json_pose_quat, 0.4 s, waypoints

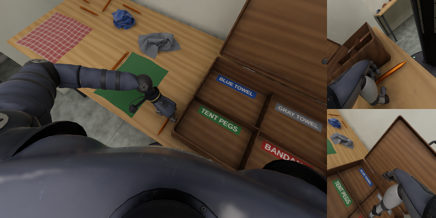R 326 -332 397, 0 0 -100, 100 0 0, 96, tips 15 -12 123, 21 106 124, 4 106 125, -13 107 122, -28 104 102. L 306 32 10, -3 -7 -100, 39 92 -8, 23, tips 17 -20 107, 16 -74 108, 6 -43 75, -10 -40 66, -21 -39 59. Base. Head 10 69. Camera 106 11 641, 36 6 -93, 17 -98 0
{"right": {"position": [0.326, -0.332, 0.397], "rotation": [0.000, 0.707, 0.707, 0.000], "gripper": 0.096, "thumb": [0.015, -0.012, 0.123], "index": [0.021, 0.106, 0.124], "middle": [0.004, 0.106, 0.125], "ring": [-0.013, 0.107, 0.122], "little": [-0.028, 0.104, 0.102]}, "left": {"position": [0.306, 0.032, 0.010], "rotation": [0.010, -0.197, -0.980, 0.038], "gripper": 0.023, "thumb": [0.017, -0.020, 0.107], "index": [0.016, -0.074, 0.108], "middle": [0.006, -0.043, 0.075], "ring": [-0.010, -0.040, 0.066], "little": [-0.021, -0.039, 0.059]}, "base": [0.000, 0.000, 0.000], "head": [0.174, 1.199]}

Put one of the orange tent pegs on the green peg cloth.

{"right": {"position": [0.326, -0.333, 0.396]}, "left": {"position": [0.306, 0.032, 0.009], "rotation": [0.007, -0.194, -0.981, 0.031], "gripper": 0.027, "thumb": [0.016, -0.019, 0.107], "index": [0.015, -0.081, 0.107], "ring": [-0.010, -0.040, 0.067], "little": [-0.021, -0.039, 0.060]}}
